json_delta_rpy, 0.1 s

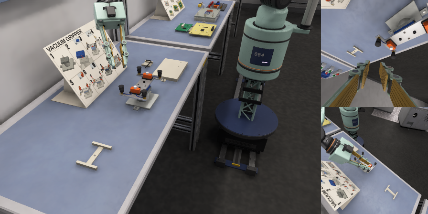R 968 -546 224, 58 46 -67, -65 76 -5, 32. Base. Camera 1777 -49 682, -75 -29 -59, -36 93 0

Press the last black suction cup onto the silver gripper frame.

{"done": true}
